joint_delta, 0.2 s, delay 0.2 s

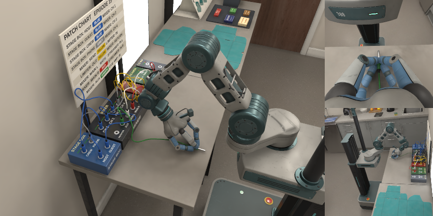R joints -45 46 35 116 1 74 -46, 343 109 875, -71 1 -70, 51 69 -51, 8, tips 0 -9 158, 11 0 158, 0 19 157, -19 0 157. Torso joints 589. Base. Camera 215 845 1758, 24 -69 -68, -94 -35 2

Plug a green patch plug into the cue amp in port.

R500500500500500500500492t500508495i487500492m500489495r510500495 B500500500
